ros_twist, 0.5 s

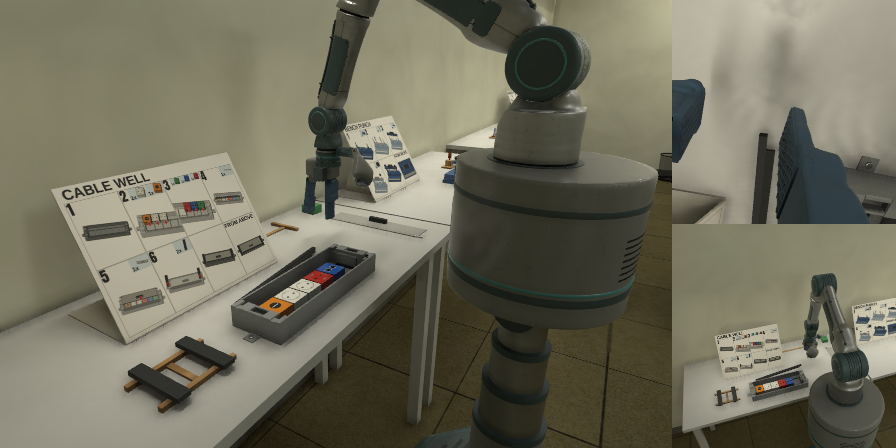R 526 81 90, -1 1 -100, -99 -17 1, 56. Base. Camera -299 871 469, 67 -66 -34, -70 -71 0

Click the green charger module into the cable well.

twist: {linear: {x: 0.165, y: -0.128, z: -0.009}, angular: {x: -0.01, y: 0.00, z: -0.06}}
gripper: {position: 0.060}
cmd_vel: {linear: {x: 0.000, y: 0.000}, angular: {z: 0.000}}
